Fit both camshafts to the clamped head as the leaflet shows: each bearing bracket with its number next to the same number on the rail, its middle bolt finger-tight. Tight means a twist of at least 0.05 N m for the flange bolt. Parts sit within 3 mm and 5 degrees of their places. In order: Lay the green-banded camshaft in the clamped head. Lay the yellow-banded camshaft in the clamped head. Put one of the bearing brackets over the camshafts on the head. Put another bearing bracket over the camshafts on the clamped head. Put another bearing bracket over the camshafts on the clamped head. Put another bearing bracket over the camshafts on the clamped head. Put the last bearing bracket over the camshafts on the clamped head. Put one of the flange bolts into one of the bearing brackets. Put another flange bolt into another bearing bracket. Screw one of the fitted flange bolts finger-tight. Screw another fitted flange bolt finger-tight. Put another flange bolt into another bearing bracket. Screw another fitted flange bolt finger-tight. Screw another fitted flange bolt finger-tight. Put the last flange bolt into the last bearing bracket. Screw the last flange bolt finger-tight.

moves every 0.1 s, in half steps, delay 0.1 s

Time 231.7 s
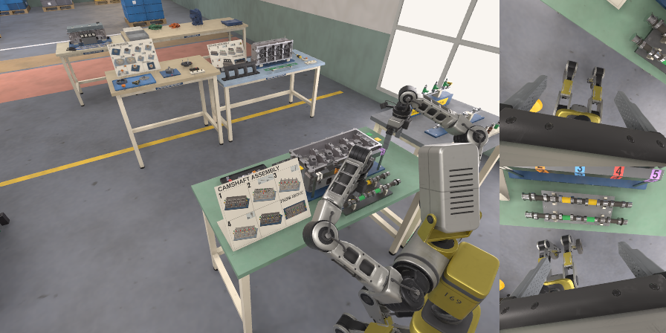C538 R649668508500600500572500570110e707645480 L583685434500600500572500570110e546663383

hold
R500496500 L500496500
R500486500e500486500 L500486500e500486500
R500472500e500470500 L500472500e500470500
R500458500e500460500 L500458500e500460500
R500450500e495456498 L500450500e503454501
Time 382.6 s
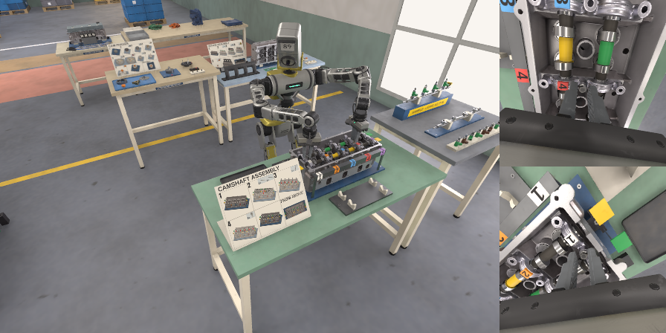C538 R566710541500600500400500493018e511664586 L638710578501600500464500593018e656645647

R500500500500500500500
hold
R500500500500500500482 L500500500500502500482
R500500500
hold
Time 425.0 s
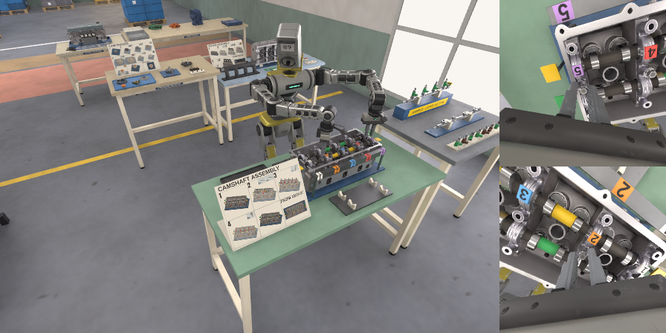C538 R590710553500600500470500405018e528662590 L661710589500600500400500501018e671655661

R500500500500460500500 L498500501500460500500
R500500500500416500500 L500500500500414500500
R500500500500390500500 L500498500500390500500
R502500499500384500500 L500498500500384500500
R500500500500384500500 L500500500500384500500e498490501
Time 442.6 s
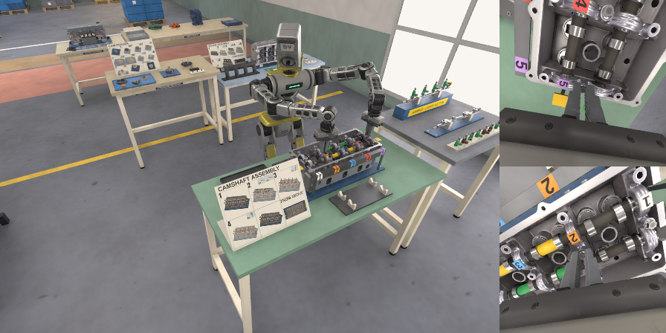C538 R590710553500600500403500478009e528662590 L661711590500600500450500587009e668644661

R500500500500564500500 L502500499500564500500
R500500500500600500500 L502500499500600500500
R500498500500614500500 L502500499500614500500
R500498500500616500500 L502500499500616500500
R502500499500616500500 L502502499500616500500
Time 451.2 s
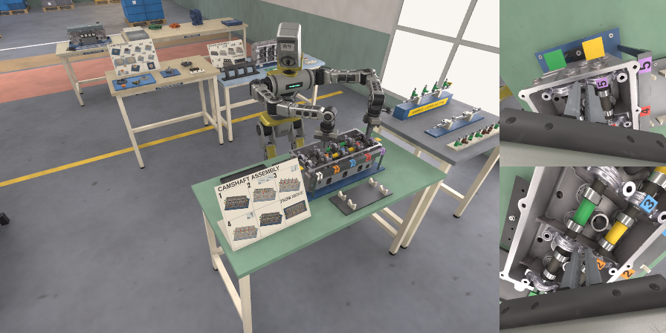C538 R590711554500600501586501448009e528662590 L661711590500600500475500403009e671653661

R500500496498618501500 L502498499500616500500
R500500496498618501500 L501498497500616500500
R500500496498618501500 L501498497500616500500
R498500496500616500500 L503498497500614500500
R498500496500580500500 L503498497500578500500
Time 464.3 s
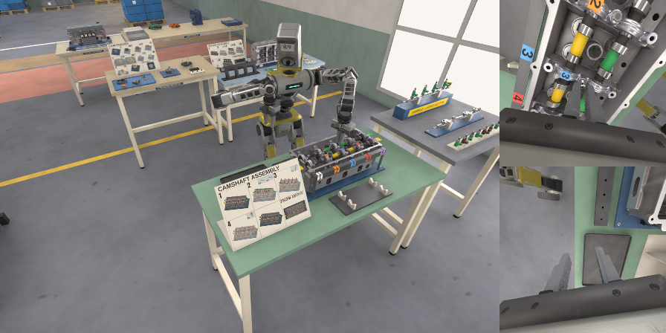C538 R521692592500600500567500426040e455660607 L614706566500600500434500575009e632642635

L498514501500464500500
L497510499500478500500
L499508498
L498506501
L496504502
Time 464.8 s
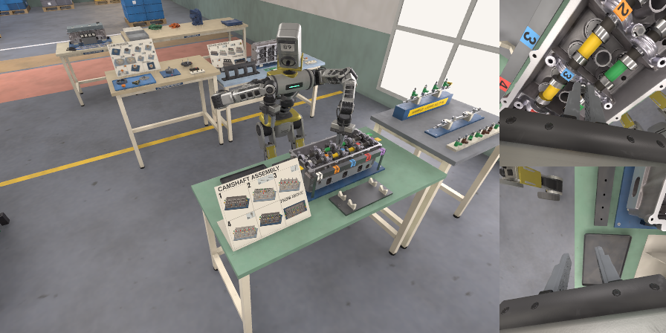C538 R521692592500600500567500426040e455660607 L614710566500600500418500557009e632642634

hold
hold
L498504501500548500500
L498504501500594500500
L498504501500610500500
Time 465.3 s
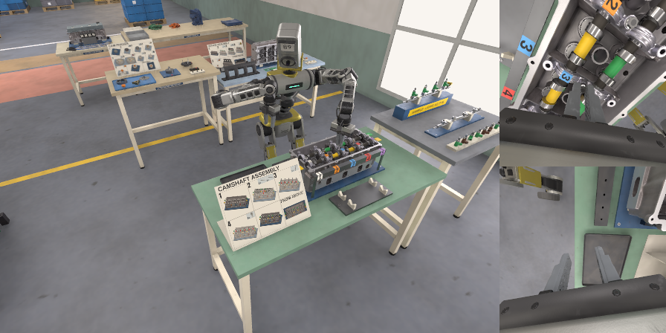C538 R521692592500600500567500426040e455660607 L614710566500600500441500581009e633643634

L498504501502612499500
L498504501502614499500
L498504501501614502500
L497504499501612502500
L497504499500612500500
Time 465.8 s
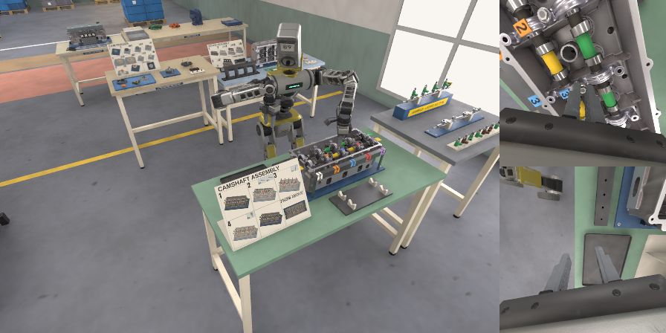C538 R521692592500600500567500426040e455660607 L614710566500600500539500592009e635647634

L497504499500614500500
L498504501500614500500e504504500
L498504501501614502500e504504500
L497504499501612502500
L497504499500612500500
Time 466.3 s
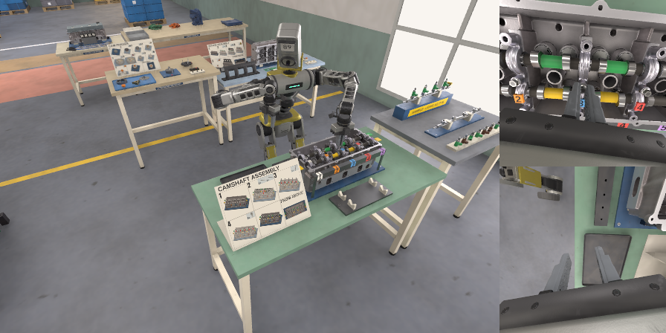C538 R521692592500600500567500426040e455660607 L614710566500600500599500512009e636648634

L497504499500614500500
L497504499501614502500
L497504499501614502500
L497504499500612500500
L496502500500612500500
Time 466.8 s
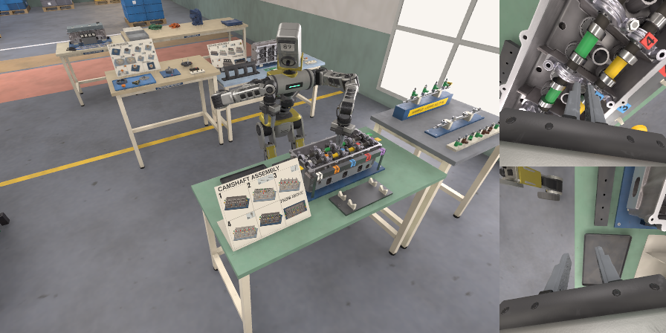C538 R521692592500600500567500426040e455660607 L614710566500600500561499421009e637651634

L496502500500614500500
L496502500501614502500
L496502500501614502500
L495502498501614502500
L496502500500612500500e497502497
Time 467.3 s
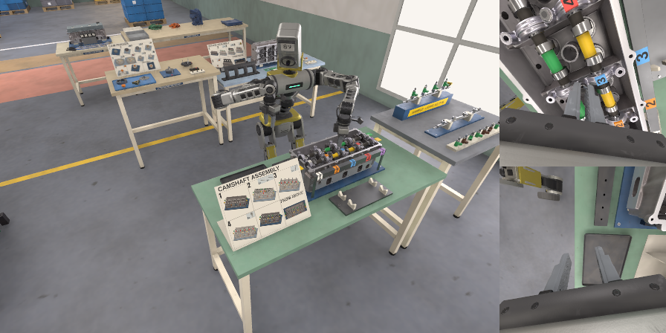C538 R521692592500600500567500426040e455660607 L614710566500600500462500408009e638654634

L496500500500612500500e497500499
L496500500501614502500e499504498
L496500502501614502500
L496500502500614500500
L497498503500606500500
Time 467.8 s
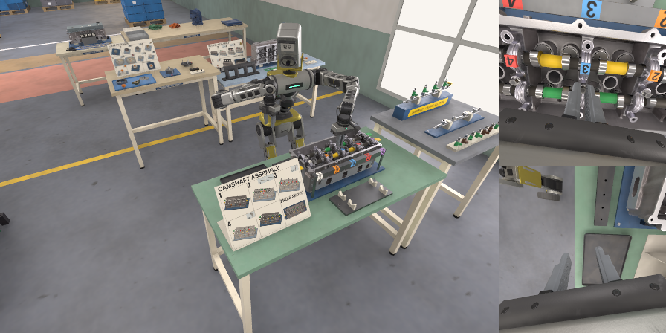C538 R521692592500600500567500426040e455660607 L614710566500600500401500486009e638654634

L497498503501566502500
L497498503503526501500
hold
L496498502500502500500
hold
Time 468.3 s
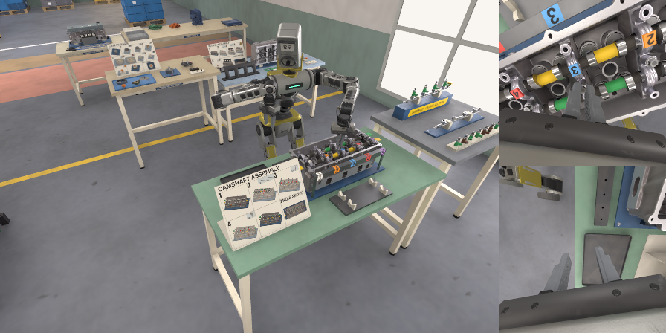C538 R521692592500600500567500426040e455660607 L614710566500600500401500515009e638655634

hold
L500500500500500500500
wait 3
L498500501500500500515
L498500501500500500509
hold
hold
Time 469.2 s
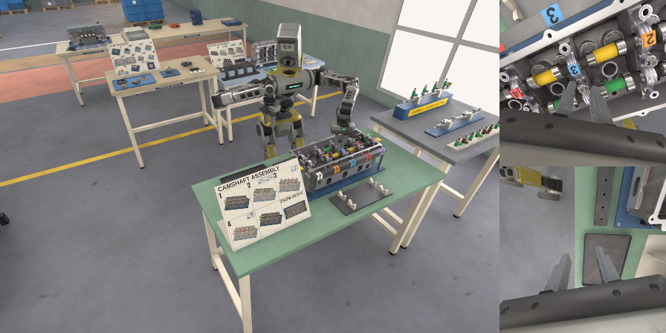C538 R521692592500600500567500426040e455660607 L614710566500600500401500515019e638655634

L502500499500498500500
L500498500500462500500
L498498501501414502500
L497498499500390500500
L499500498500384500500
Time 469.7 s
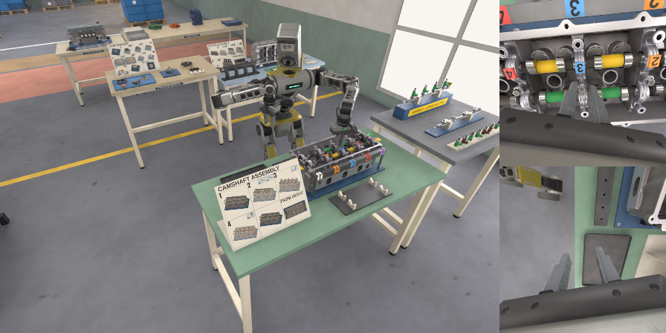C538 R521692592500600500567500426040e455660607 L613710566500600500407500464018e638654633

L499500498500384500500
L500500500500384500500
L500500500500384500500
L501500502500384500500
L501500502500384500500e499486503
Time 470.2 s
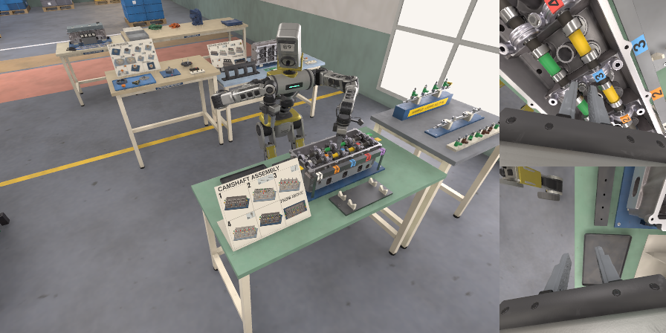C538 R521692592500600500567500426040e455660607 L613710566500600500489500401018e637653633

L501500502500384500500
L500498500500384500500
L500500500500384500500
L499500498500384500500
L498500501500384500500
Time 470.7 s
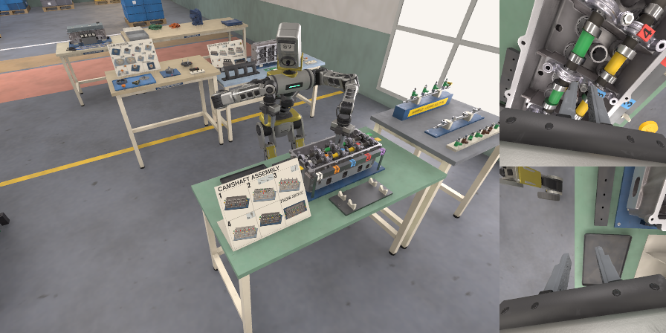C538 R521692592500600500567500426040e455660607 L613710566500600500583500444018e637651634

L498500501500382500500
L500500500499382498500
L502500499499384498500e494486502
L500500500500384500500e494484502
L500500500500384500500e494488502
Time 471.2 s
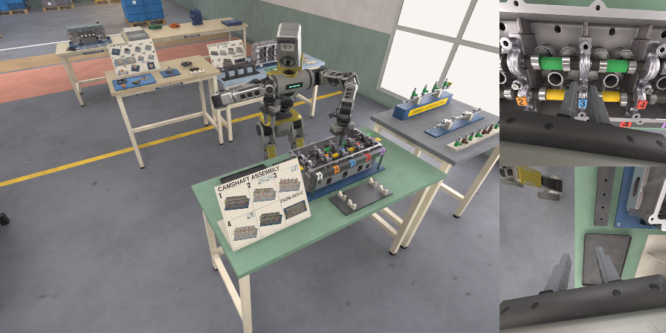C538 R521692592500600500567500426040e455659608 L613710566500600500588500548018e635648634

L502500499500384500500e494492502
L502500499500384500500e494492502
L500500500500384500500e494490501
L500500500500384500500e492488501
L500500500500388500500
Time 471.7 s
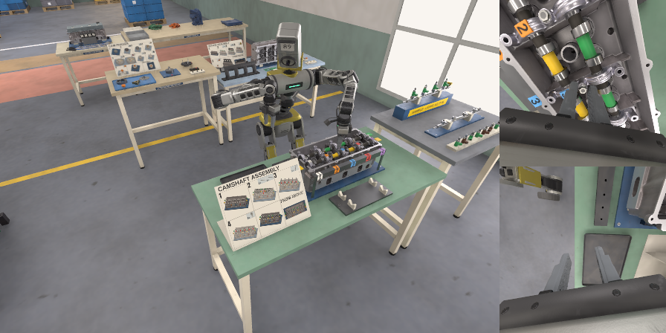C538 R521692592500600500567500426040e455660608 L614710566500600500498500600018e634645634

L500500500500422500500
L500500500500468500500
L501500502
hold
L500500500500500500482
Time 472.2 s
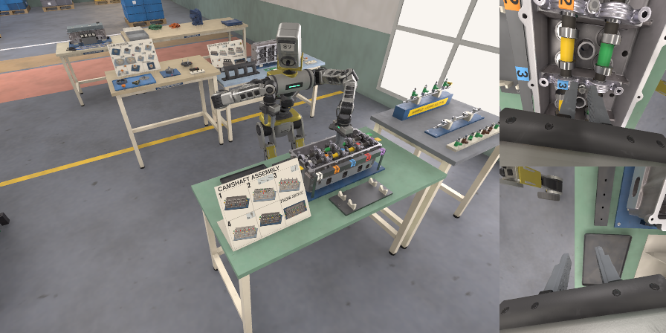C538 R521692592500600500567500426040e455660608 L614710566500600500464500593018e633644634

hold
L500500500
hold
L500500500500504500500
L500500500500540500500
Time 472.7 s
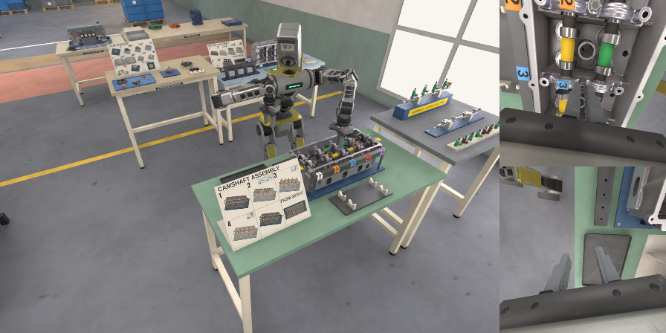C538 R521692592500600500567500426040e455660607 L614710566500600500465500594009e633644634

L501500502500586500500
L501500502500610500500
L501500502500616500500
L500500500500616500500
L500500500500616500500
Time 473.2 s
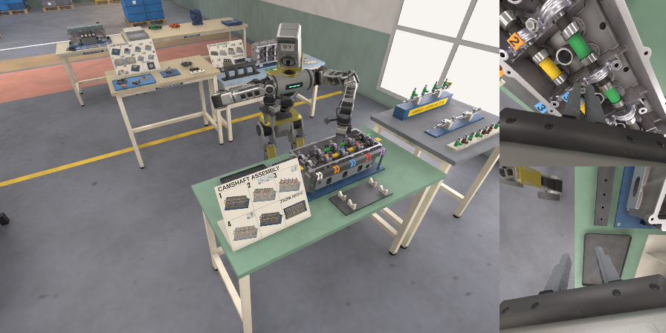C538 R521692592500600500567500426040e455660607 L614710566500600500556500583009e635647634

L500500500500618500500
L500500500500618500500
L500500500500616500500
L497500499500616500500
L497500499500618500500
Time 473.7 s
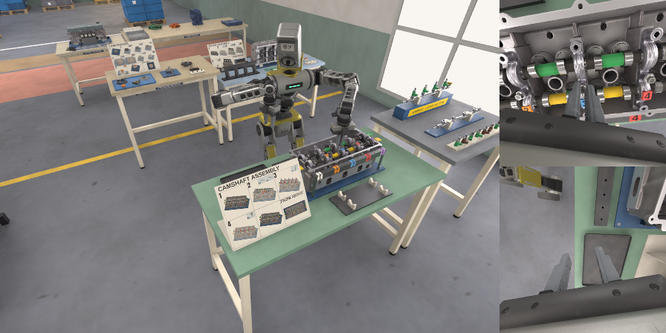C538 R521692592500600500567500426040e455660607 L614710566500600500599500488009e637650634

L497500499500618500500
L497500499500616500500e500502500
L497500499500616500500
L497500499501618502500
L496500500501618502500
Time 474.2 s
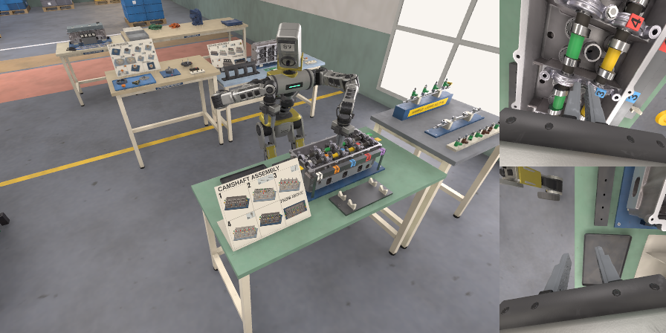C538 R521692592500600500567500426040e455660607 L614710566500600500534500406009e638652634

L496500500501616502500
L496500500501616502500
L496500500500618500500
L496500502500618500500
L496500502501618502500
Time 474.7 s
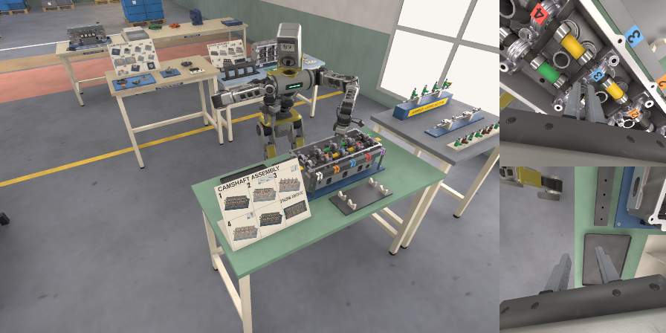C538 R521692592500600500567500426040e455660607 L614710565500600500432500426009e638654634

L496500502501618502500
L496500502500618500500
L496500502500614500500
L496500502502578499500
hold
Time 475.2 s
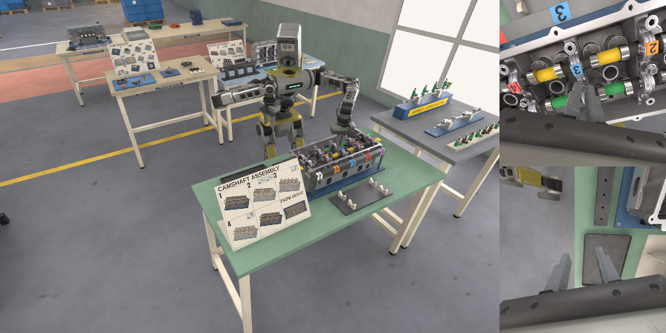C538 R521692592500600500567500426040e455660607 L614710565500600500401500516009e638656633

L499500503500506500500
hold
hold
L499500503503498501515
L499500503503498501509
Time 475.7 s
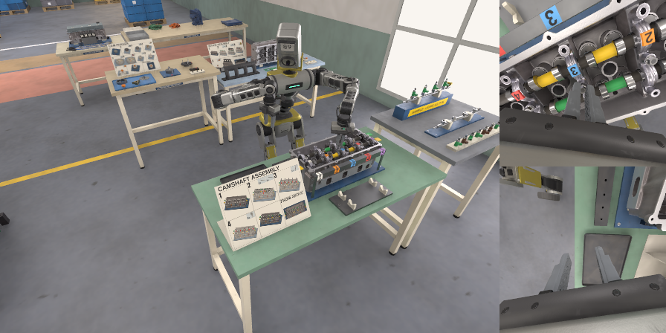C538 R521692592500600500567500426040e455660607 L614710566500600500402500518024e638656633

L498500501500496500500
L499500498500460500500e496490502
L502500499500414500500
L500500500500390500500
L500500500500384500500
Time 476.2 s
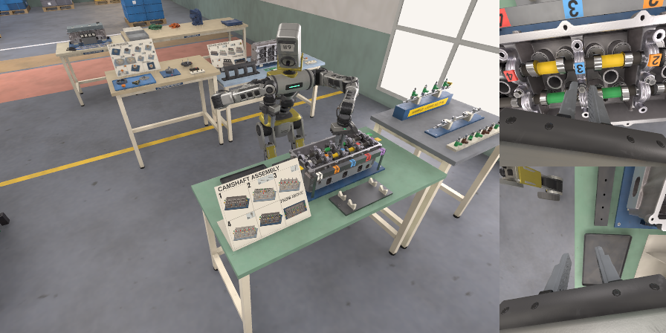C538 R521692592500600500567500426040e455660607 L614710566500600500406500466018e638655633

L500500500500384500500
L500500500500384500500
L500500500500384500500
L500500500500384500500
L498500501500384500500
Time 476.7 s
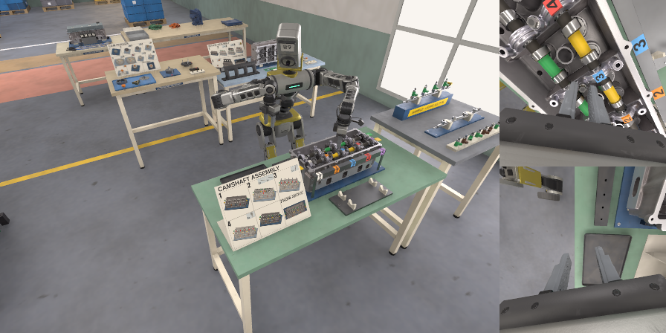C538 R521692592500600500567500426040e455660607 L614710566500600500487500401018e638653634

L498500501500384500500
L500500500500384500500e496486500
L499498498500384500500
L500498500500384500500
L500500500500384500500
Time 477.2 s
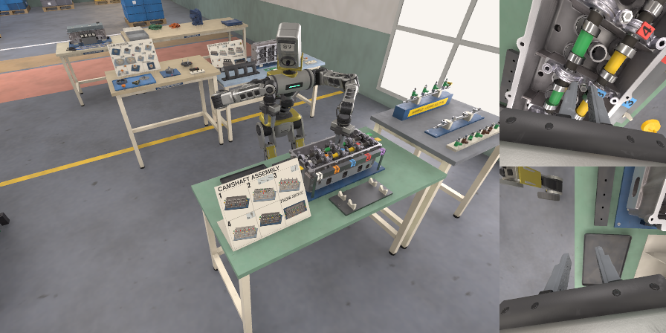C538 R521692592500600500567500426040e455660607 L613710566500600500581500442018e637651634

L500500500500384500500
L500500500500384500500
L500500500500384500500
L500500500500384500500
L500500500500382500500
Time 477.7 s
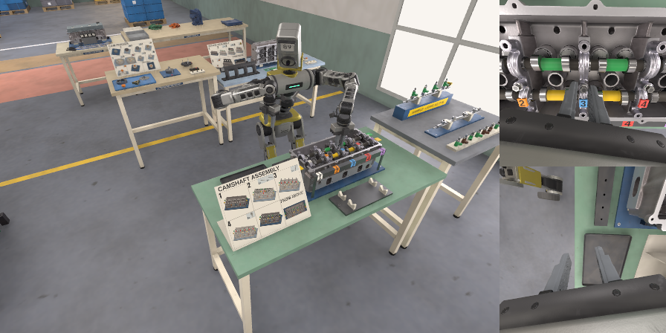C538 R521692592500600500567500426040e455660607 L613710566500600500589500545018e636649634

L500500500500382500500e489486500
L502500499500384500500e489486500
L500500500500384500500e491490499
L500500500500384500500e494490501
L501502502500388500500e494490501
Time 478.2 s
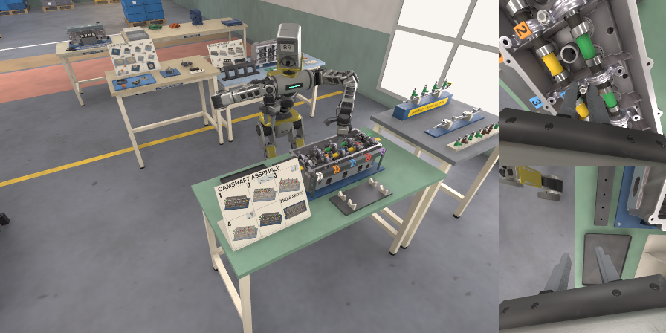C538 R521692592500600500567500426040e455660607 L614710566500600500500500600018e634646634

L501500502500424500500e496492500
L500500500500468500500
hold
hold
L500500500501502502482
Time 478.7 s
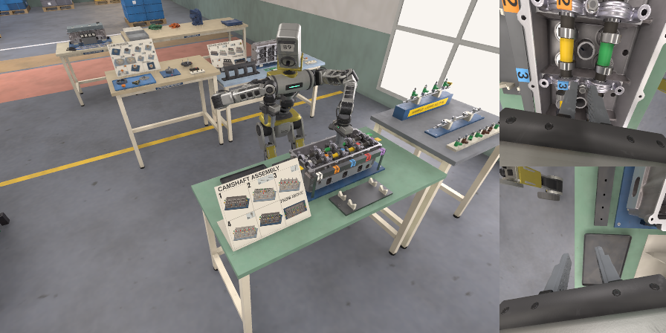C538 R521692592500600500567500426040e455660607 L614710566500600500466500594018e633645634

hold
L500500500500500500500
hold
L500500500
hold
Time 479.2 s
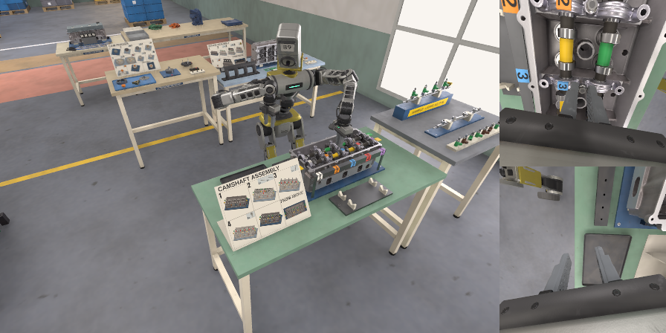C538 R521692592500600500567500426040e455660607 L614710566500600500466500594009e633645634

L501500502500504500500
L500500500500540500500
L500500500502584499500
L500500500500610500500
L500500500500616500500
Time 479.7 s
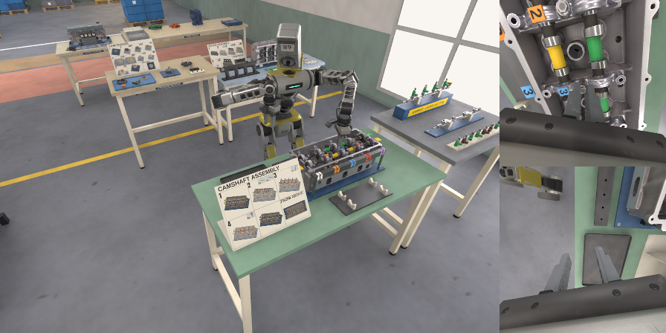C538 R521692592500600500567500426040e455660607 L614710566500600500518500598009e634647634

L500500500500616500500
L500500500500616500500
L500500500500616500500
L500500500500616500500
L500500500500616500500
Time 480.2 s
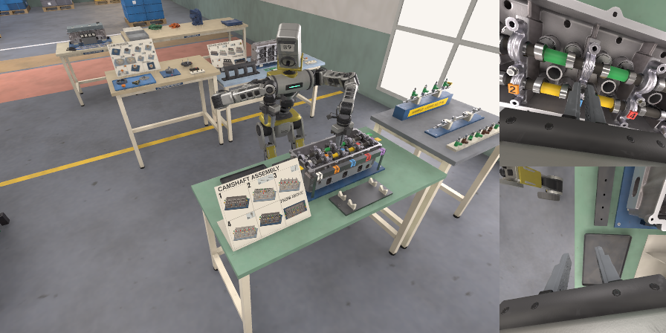C538 R521692592500600500567500426040e455660607 L614710566501600500596499529009e636649634

L500500500500616500500
L500500500500618500500e504502500
L497500499501618502500e502502499
L497500499501616502500e502506499
L496500500500616500500
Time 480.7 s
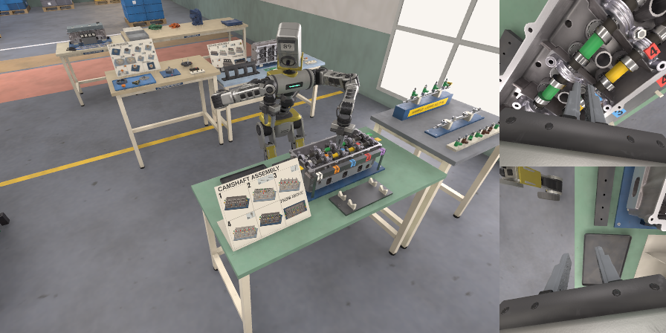C538 R521692592500600500567500426040e455659608 L614710566500600500570500428009e638651634

L496500500500616500500
L496500502501616502500
L496500502501618502500
L496502502501618502500
L496502502501616502500
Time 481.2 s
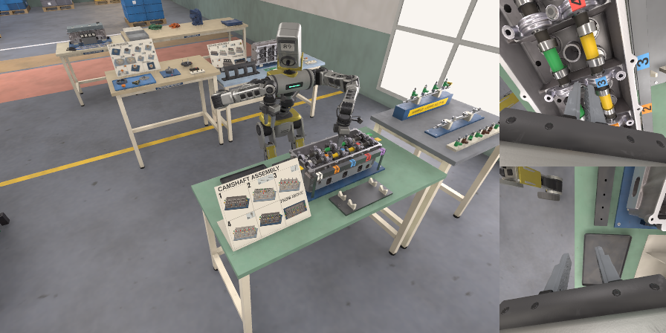C538 R521692592500600500567500426040e455660608 L614710566500600499469499405009e639653634

L496502502502616499500
L497502503502618499500
L497502503502618499500
L497502503503616501500
L497502503503614501500
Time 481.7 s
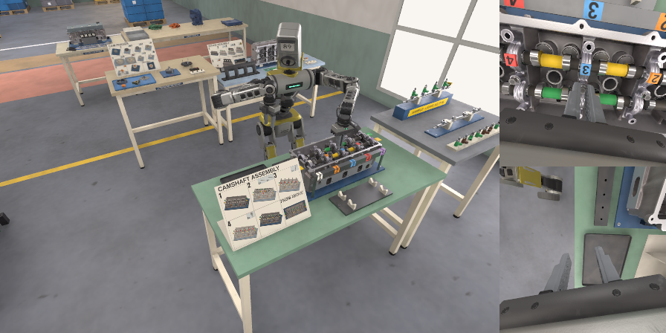C538 R521692592500600500567500426040e455660608 L614710565500600499404500474009e639655634

L498502505502578499500
L500502504502532499500
hold
hold
L500500500500500500500
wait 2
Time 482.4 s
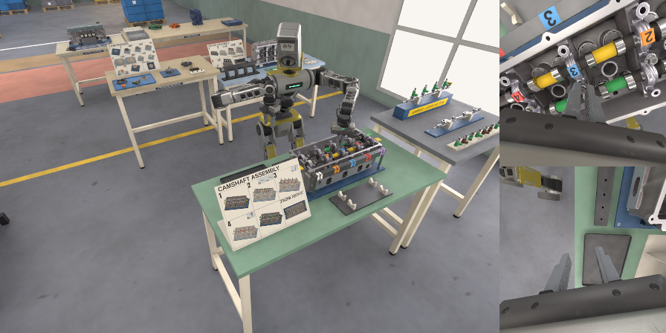C538 R521692592500600500567500426040e455660608 L614710565500600499402500520009e639656633

hold
L500500500500500500514
L500500500500500500509
hold
hold
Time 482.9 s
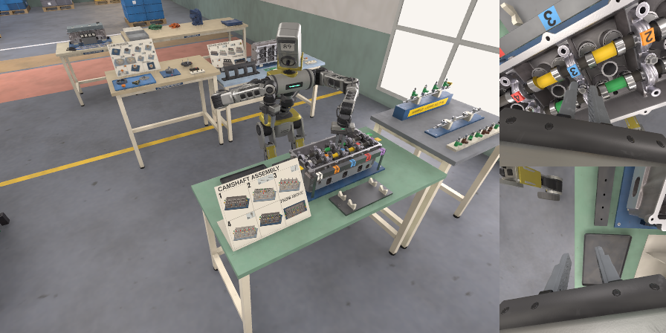C538 R521692592500600500567500426040e455660608 L614710565500600500402500520018e639656633

hold
L501500502502468499500
L500500504502420499500
L500500504500392500500
L501498502498386501500
L500500500500384500500
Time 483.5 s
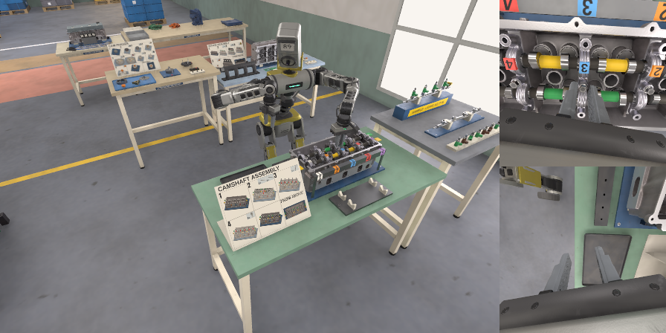C538 R521692592500600500567500426040e455660608 L614710566500600500413500451018e639655634

L500500500500384500500
L500502500500384500500
L500500500500384500500
L500500500500384500500
L500500500498382501500e501488502
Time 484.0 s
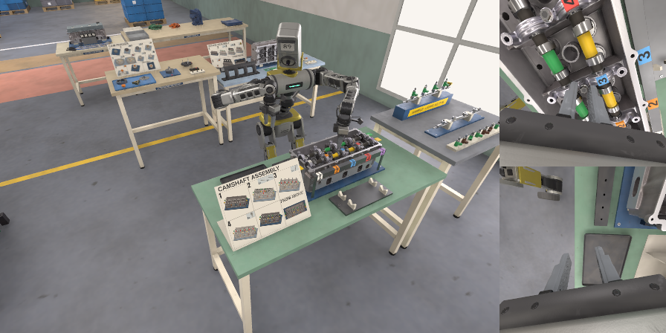C538 R521692592500600500567500426040e455660608 L614710566500600500492500400018e639655634

L502500499498382501500
L502498499500384500500
L500500500500384500500
L500502500500384500500
L500500500500384500500
